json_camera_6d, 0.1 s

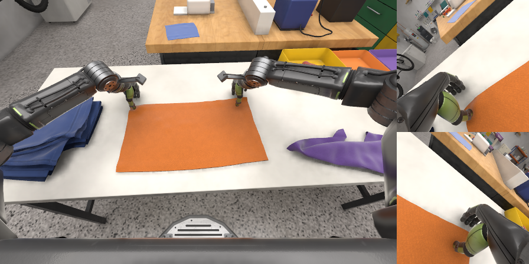R 157 -142 697, 0 58 82, -3 -82 58, 49, tips 15 15 124, 21 79 125, 4 79 125, -12 80 122, -28 82 109. L -259 -128 687, 0 57 82, 3 82 -57, 49, tips 15 -15 124, 21 -79 125, 4 -79 125, -13 -79 122, -28 -81 110. Base. Head 0 55. Camera 513, 0 -57 -82
{"right": {"position": [0.157, -0.142, 0.697], "rotation": [-1.000, 0.022, -0.014, -0.026, -0.815, 0.578], "gripper": 0.049, "thumb": [0.015, 0.015, 0.124], "index": [0.021, 0.079, 0.125], "middle": [0.004, 0.079, 0.125], "ring": [-0.012, 0.080, 0.122], "little": [-0.028, 0.082, 0.109]}, "left": {"position": [-0.259, -0.128, 0.687], "rotation": [0.999, -0.027, 0.017, 0.032, 0.818, -0.574], "gripper": 0.049, "thumb": [0.015, -0.015, 0.124], "index": [0.021, -0.079, 0.125], "middle": [0.004, -0.079, 0.125], "ring": [-0.013, -0.079, 0.122], "little": [-0.028, -0.081, 0.110]}, "base": [0.000, 0.000, 0.000], "head": [-0.001, 0.961]}

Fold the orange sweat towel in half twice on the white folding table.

{"right": {"position": [0.157, -0.143, 0.696], "rotation": [-1.000, 0.023, -0.013, -0.026, -0.820, 0.572], "gripper": 0.050, "thumb": [0.015, 0.014, 0.124], "index": [0.021, 0.080, 0.125], "middle": [0.004, 0.079, 0.125], "ring": [-0.012, 0.079, 0.122], "little": [-0.028, 0.082, 0.109]}, "left": {"position": [-0.258, -0.128, 0.687], "rotation": [0.999, -0.027, 0.016, 0.032, 0.818, -0.575], "gripper": 0.050, "thumb": [0.015, -0.014, 0.124], "index": [0.021, -0.079, 0.125], "middle": [0.004, -0.079, 0.125], "ring": [-0.013, -0.079, 0.122], "little": [-0.028, -0.082, 0.110]}, "base": [0.000, 0.000, 0.000], "head": [-0.002, 0.961]}
